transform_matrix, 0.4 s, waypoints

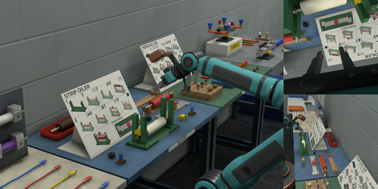R 344 -82 1063, 72 -18 -67, 25 97 1, 43. Base. Camera -169 1783 1724, 28 -90 -34, -95 -30 0
matrix: -0.642 0.252 0.724 0.344 0.173 0.968 -0.183 -0.082 -0.747 0.008 -0.665 1.063; gripper: 0.043
base: 0.000 0.000 0.000

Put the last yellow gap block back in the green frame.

matrix: -0.646 0.253 0.721 0.306 0.169 0.967 -0.188 -0.191 -0.745 0.000 -0.667 1.056
